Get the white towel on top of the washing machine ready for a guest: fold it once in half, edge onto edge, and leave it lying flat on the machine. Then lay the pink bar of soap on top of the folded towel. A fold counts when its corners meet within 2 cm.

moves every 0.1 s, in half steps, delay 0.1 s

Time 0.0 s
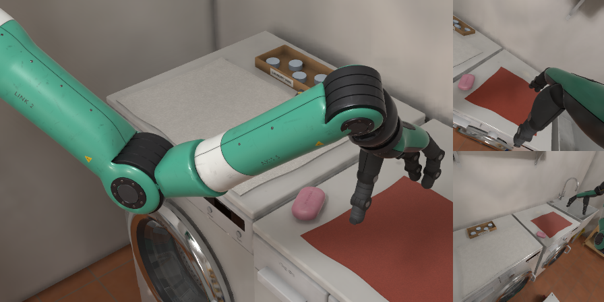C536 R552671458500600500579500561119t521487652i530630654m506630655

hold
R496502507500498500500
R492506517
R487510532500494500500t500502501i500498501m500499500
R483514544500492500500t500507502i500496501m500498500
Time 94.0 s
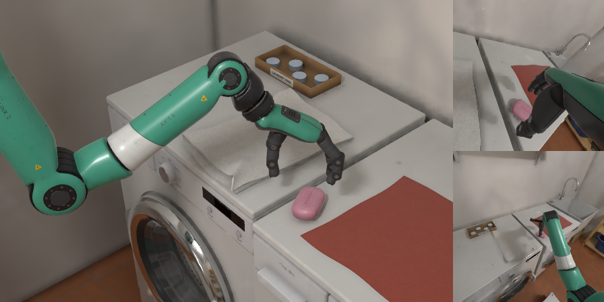C536 R526713526505600500597495476089t522506654i530613655m506617654

R512526484502526507500t500496499i500501499m500498500
R511526485500520506500i500501500m500499500
R508524488499514504500t500498500i501500500m500498500
R503528494499508501500i500499500
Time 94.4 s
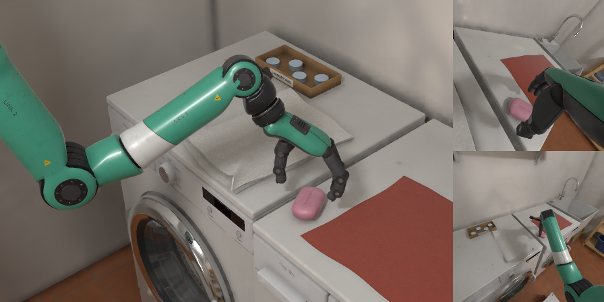C536 R529718523500600501591500459091t521503653i530614655m506614654

R501532499
R500532500500500500500
R501526501
R500522500
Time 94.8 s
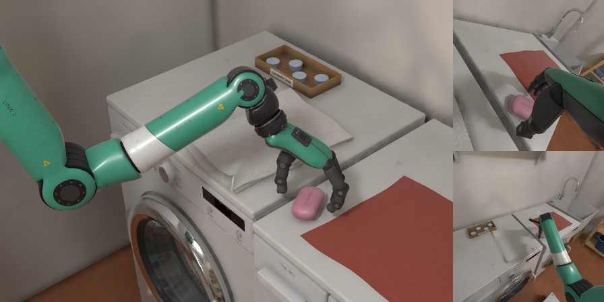C536 R529725522499600500590501457090t521503654i530613655m506613654

R500516500
R500510500
hold
hold
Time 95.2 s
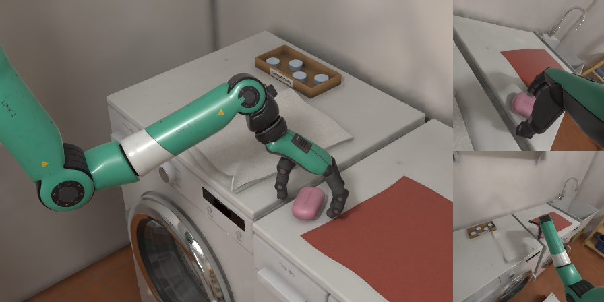C536 R529728523500600500590500457090t521503654i530613655m506613654

hold
R500504500t500503500i500495500m500495500
R500508500t500506500i500492500m500492500
Rt500510500i500488500m500488500
Rt500510500i500495500m500495500
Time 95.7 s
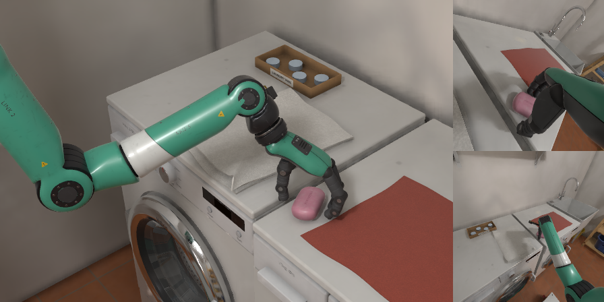C536 R529729523500600500590500457079t522507654i530606655m506607654

Rt500508500i500495500m500495500
Rt500499500m500499500
Rt500503500i500493500m500496500
Rt500502500i500499500m500498500
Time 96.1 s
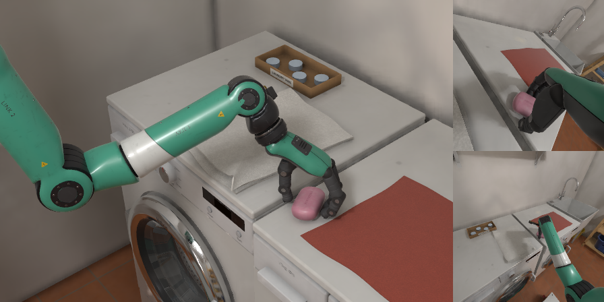C536 R529729523500600500590500457066t522514654i530599655m506601655

Rt500505500i500498500m500498500
Rt500509499i500495499m500496499
Rt500513498i500491499m500494499
Rt500502500i500497500m500496500
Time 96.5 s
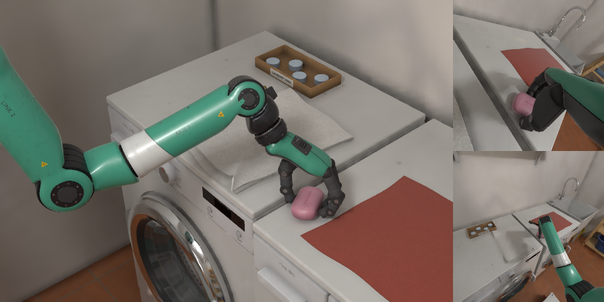C536 R529729523500600500590500457054t522521653i530595654m506597654

Rt500499500i500501500m500501500
Rt500505500i500497500m500499500
Rt501512499i500493500m500498500
Rt501514498i500491499m500496499
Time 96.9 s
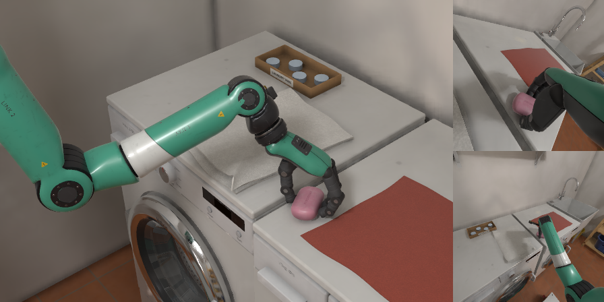C536 R529729523500600500590500457053t521522653i530594654m506596654

hold
Rt501514498i500489498m500494499
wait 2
R500494500
R501488501
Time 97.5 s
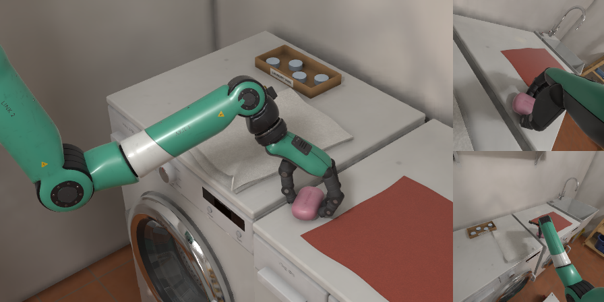C536 R529729523500600500590500457050t522523653i530593654m506594654

R500478503
R497470506
R495462511500502500500
R493460516500504500500
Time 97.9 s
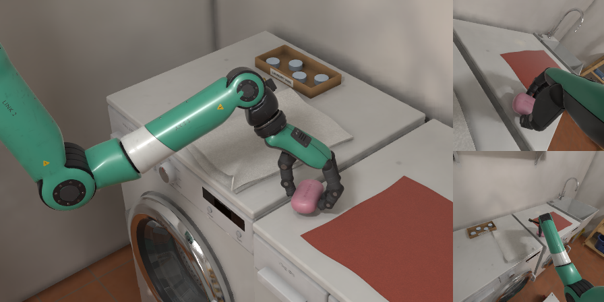C536 R529723523500600500590500456050t522523653i530593654m506594654

R496474513
hold
hold
hold
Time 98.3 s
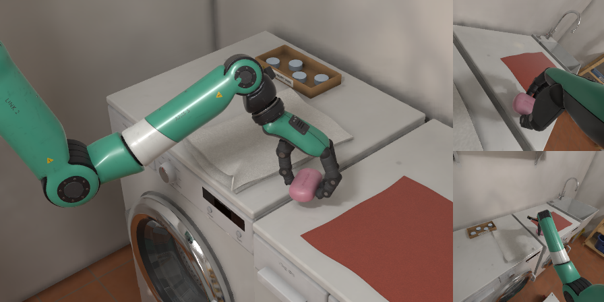C536 R528719526500600500589500455050t522523653i530593654m506594654

R498496511500502500500
R492490526500504500500
R487486543500506500500
R482484557500508500500
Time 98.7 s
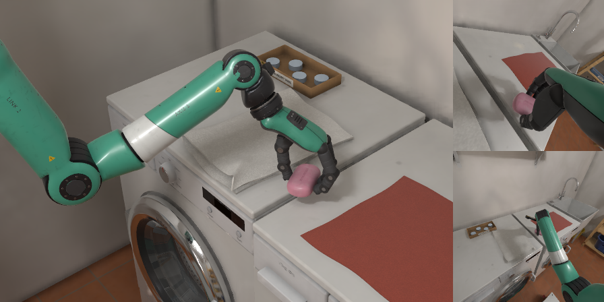C536 R527718529500600500588500453050t522523653i530593654m506594654

R479486563500510500500
R479488566500510500500
R481492564499510501500
R482494563500510503500
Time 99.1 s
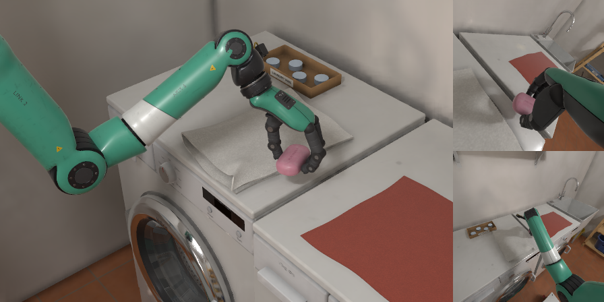C536 R522715544501600500584500447050t522523653i530593654m506594654

R482496566501510501500
R481500567500510500500
R482500566500510500500
R482500563501510501500
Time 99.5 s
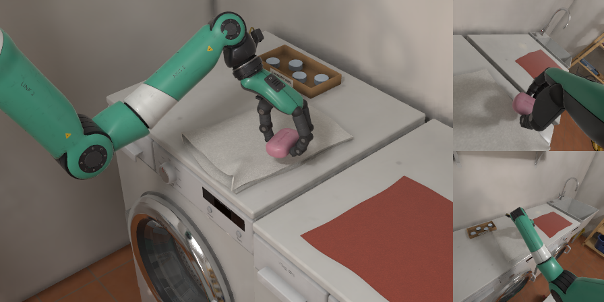C536 R518715558500600500580500440050t522523653i530593654m506594654

R482502563501512501500
R484506564501512501500
R485510566500510500500
R485514560500510500500
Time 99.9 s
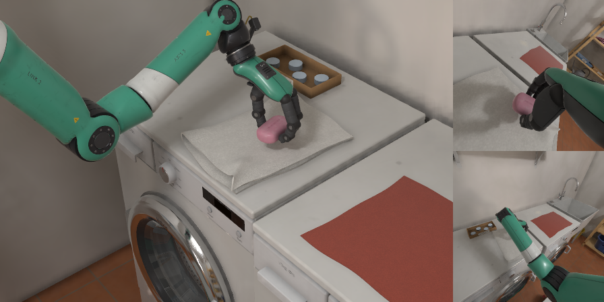C536 R515716573500600500574500433050t522523653i530593654m506594654

R486512547500508500500
R490510531501506501500
R492518520501506501500
R496528516
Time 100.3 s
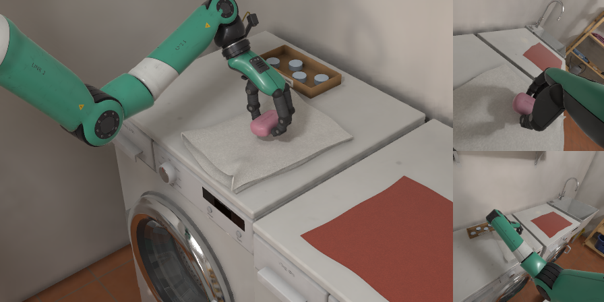C536 R512719582500600500570500428050t522523653i530593654m506594654

R497526509
R500520500501500499500
R501518499
R500514500
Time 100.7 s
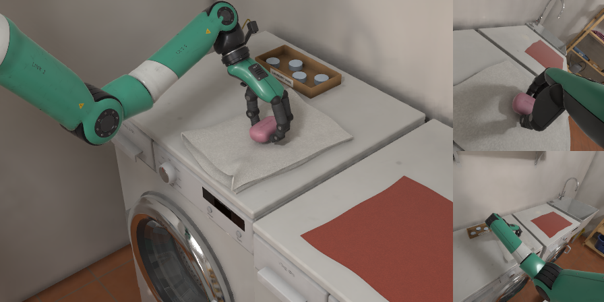C536 R512725583500600500569500427050t522523653i530593654m506594654

R500506500
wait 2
R500500500t501507499i500495499m500498499
R499500501t500501500i500499500m500499500
Rt500499500i500501500m500501500
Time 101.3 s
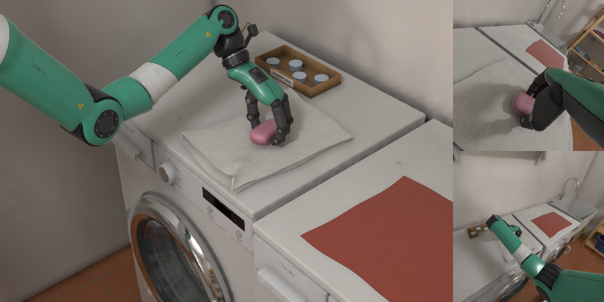C536 R512726583500600501569500428050t522523653i530593654m506594654

Rt500499500i500502500m500502500
Rt500498500i500502500m500503500
Rt500498500i500503500m500503500
Rt500497500
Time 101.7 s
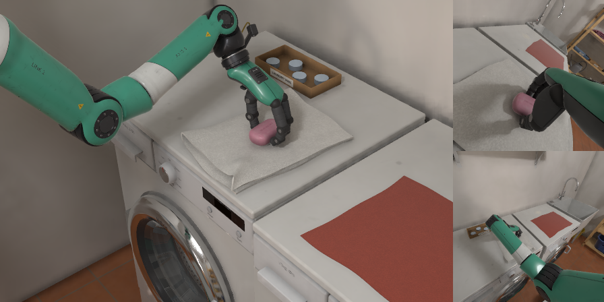C536 R511726584500600501569500428055t521521653i530595654m506597654

Rm501500500
Rt500495500i500504500m500503500
Rt500492500i500508500m500507500
hold
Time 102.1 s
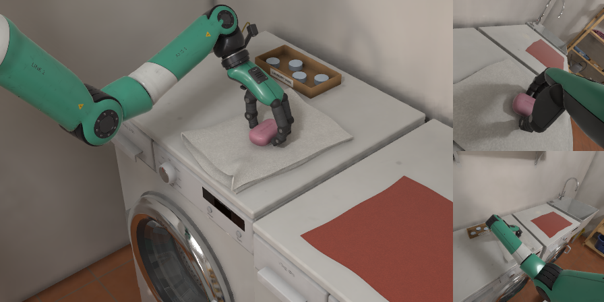C536 R511726584500600501569500428063t521516653i530600655m506600654

hold
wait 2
Rt500495500i500504500m500505500
R500496500t500493500i500506500m500507500
R499488501t500496500i500503500m500503500
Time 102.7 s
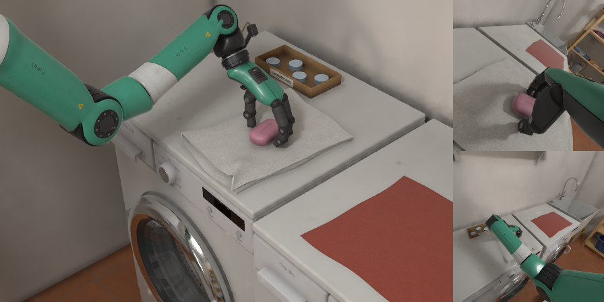C536 R511726584500600501569500428076t521510653i530606655m506606654

R499474501t500494500i500506500m500505500
R499462499
R501454496499496501500t500494500i500507500m500507500
R505456491499490499500i500504500m500504500
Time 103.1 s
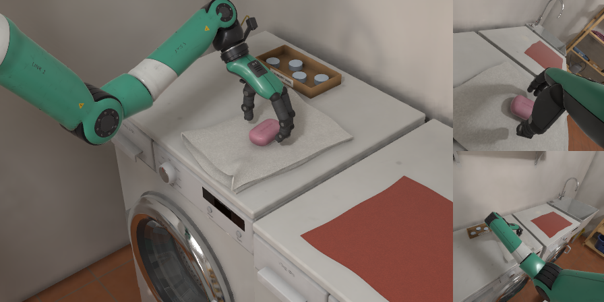C536 R511721584500600501569500428091t521502653i530614655m506613654

R505468486499486499500t500496500i500504500m500505500
R505472480499480499500t500495500i500504500m500505500
R508464474497472497500t500495500i500505500m500505500
R507462469497470497500t500496500i500504500m500504500
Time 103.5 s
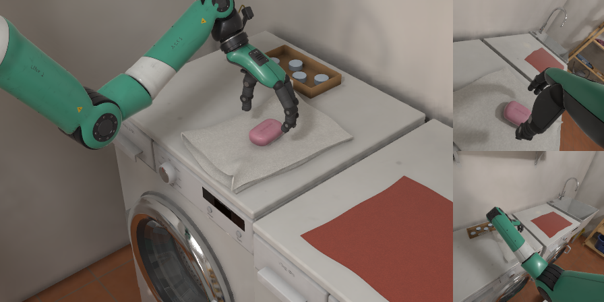C536 R512713581501600500577499436103t521496653i530620655m506620654

R510468466498470496500t500496500i499504500m500505500
R512472464497468494500t500496499i499504500m500505500
R513474460497468497500
R513478460499468499500i500501500
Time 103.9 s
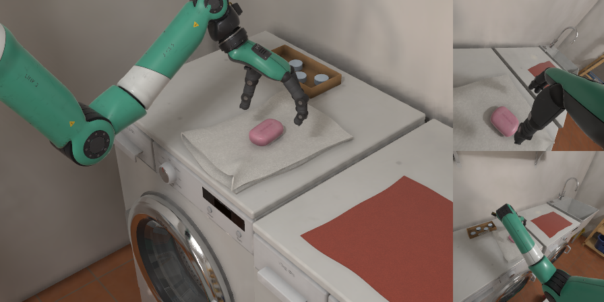C536 R515705573504600499590495456116t521490653i530627654m506626654

R514482459501468499500t500499500
R514484459501470499500m500501500
R513486454501470499500
R511488453500468497500t500499500i500501500m500501500
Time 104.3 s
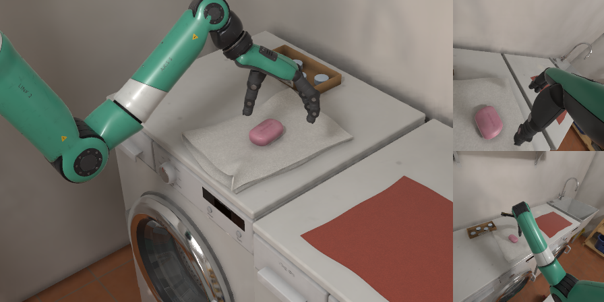C536 R518701564506600500598494480119t521488652i530628654m506628654

R511488450499468499500
R511488450500468500500m500501500
R510490449501468499500
R510490449501470499500t501499500i500502499m500501500
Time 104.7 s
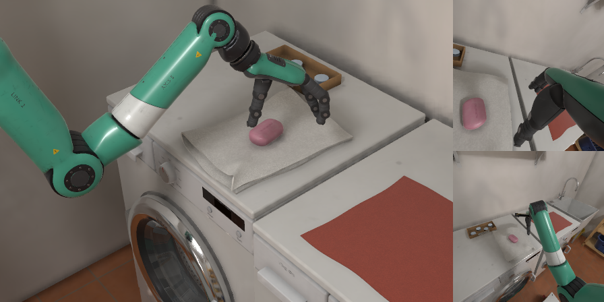C536 R520698553506600501600494505119t521488652i530627655m506629654

R508492447501470499500
R510494446500468500500t500499500i500503499m500501500
R509496443499468499500
R508498447501472499500
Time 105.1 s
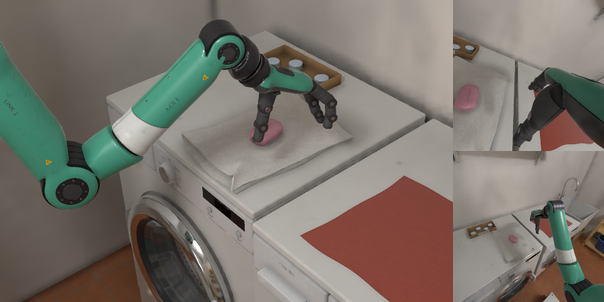C536 R522696541507600503595492530119t522487652i529625655m506629654

R504500457500480500500
R503500473500488500500
R502500489500494500500
hold
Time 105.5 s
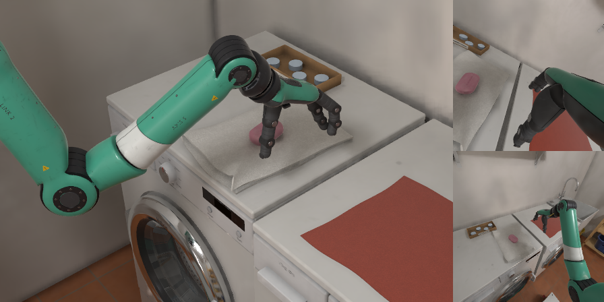C536 R524696532508600504589491545119t521486652i529627654m506630654

hold
hold
hold
hold
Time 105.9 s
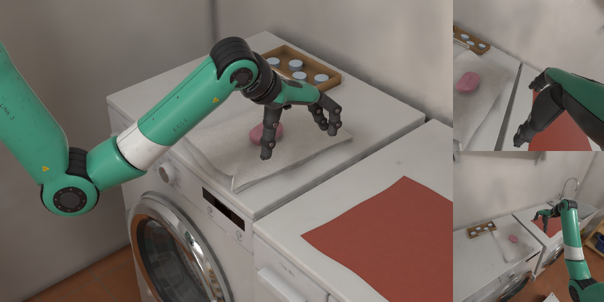C536 R524696532508600504588491546119t521486652i529627654m506630654

hold
hold
hold
hold
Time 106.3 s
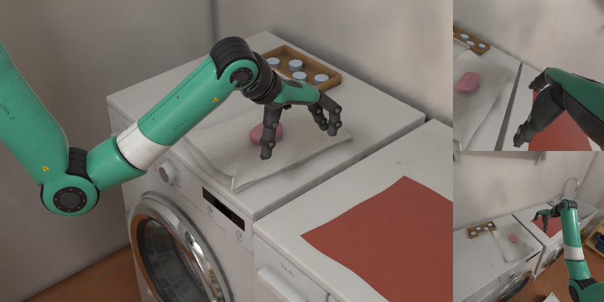C536 R524696532508600504588491546119t521486652i529627654m506630654

done
